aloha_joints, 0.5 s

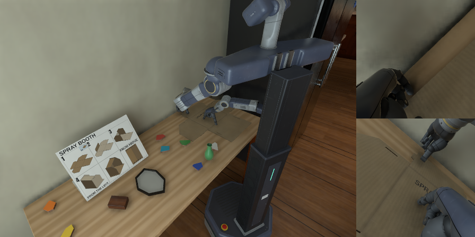R joints -39 5 0 81 -11 -51 20, 417 40 13, 0 1 -100, 92 39 0, 70, tips 14 -11 123, 15 104 124, 6 44 74, -10 41 66, -22 39 59. L joints 17 51 -78 40 35 -51 51, 607 163 2, -22 -6 -97, -94 -26 22, 24, tips 16 -20 106, 16 -75 107, 6 -44 74, -10 -40 66, -21 -39 60. Torso joints 740. Base. Camera -638 678 946, 76 -28 -59, -39 -92 -7
[0.303, 0.893, -1.355, 0.702, 0.614, -0.897, 0.889, 0.25, 0.016, -0.020, 0.106, 0.016, -0.075, 0.107, 0.006, -0.044, 0.074, -0.010, -0.040, 0.066, -0.021, -0.039, 0.060, -0.674, 0.090, 0.004, 1.411, -0.198, -0.882, 0.346, 0.73, 0.014, -0.011, 0.123, 0.015, 0.104, 0.124, 0.006, 0.044, 0.074, -0.010, 0.041, 0.066, -0.022, 0.039, 0.059, 0.740, 0.000, 0.000, 0.000]

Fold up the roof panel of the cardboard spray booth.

[0.328, 0.874, -1.368, 0.756, 0.582, -0.917, 0.921, 0.25, 0.016, -0.020, 0.106, 0.016, -0.074, 0.108, 0.006, -0.044, 0.074, -0.010, -0.040, 0.066, -0.022, -0.039, 0.060, -0.673, 0.084, 0.004, 1.355, -0.208, -0.837, 0.358, 0.59, 0.017, 0.002, 0.126, 0.017, 0.114, 0.119, 0.006, 0.044, 0.074, -0.010, 0.041, 0.065, -0.021, 0.039, 0.059, 0.739, 0.000, 0.000, 0.000]
